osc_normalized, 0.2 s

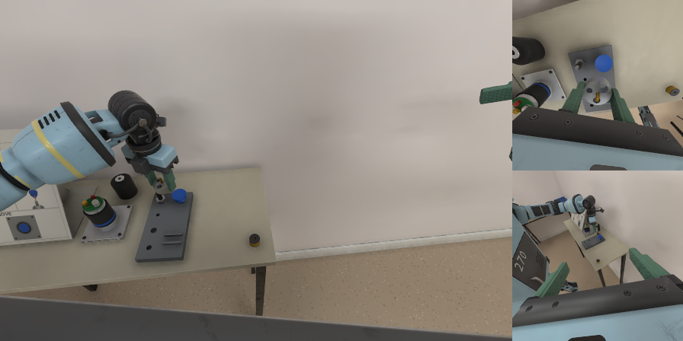R 365 -284 434, 24 88 -41, 97 -24 4, 110. L 483 276 135, -1 0 -100, -27 -96 0, 46. Base. Head 4 46. Camera 96 6 601, 69 5 -72, 7 -100 0

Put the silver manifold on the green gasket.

[0.000, 0.000, 0.000, 0.000, 0.000, 0.000, -1.00, -0.079, 0.275, 0.052, -0.004, -0.007, -0.411, 0.34, 0.000, 0.000, 0.000, 0.000, 0.000]
